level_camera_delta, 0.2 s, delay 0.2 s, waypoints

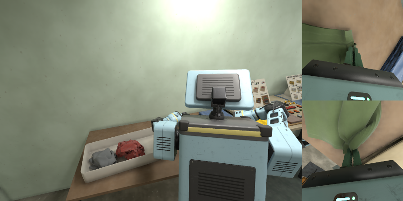R 501 855 930, -1 100 0, 27 0 96, 6. L 268 863 1229, 12 88 46, 77 -38 51, 4. Base. Camera 906, -4 40 92, 100 9 0

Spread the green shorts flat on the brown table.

R509510505500502499499 L504504504501500500498 B500500500
